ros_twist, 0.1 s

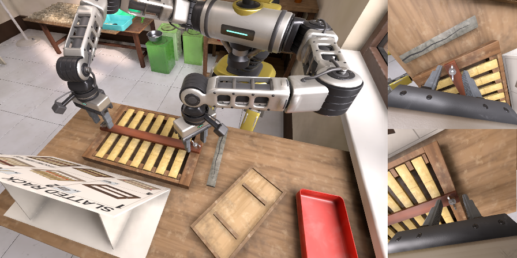R 531 -294 62, 1 -2 -100, 9 -100 2, 49. L 456 30 63, 0 0 -100, 90 -43 0, 49. Base. Camera 754 202 553, -54 -32 -77, -49 87 -2

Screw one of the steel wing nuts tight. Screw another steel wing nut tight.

right_twist: {linear: {x: -0.005, y: 0.001, z: -0.007}, angular: {x: -0.02, y: -0.01, z: 2.13}}
right_gripper: {position: 0.049}
left_twist: {linear: {x: -0.002, y: -0.004, z: 0.002}, angular: {x: 0.00, y: 0.00, z: 2.13}}
left_gripper: {position: 0.049}
cmd_vel: {linear: {x: 0.000, y: 0.000}, angular: {z: 0.00}}
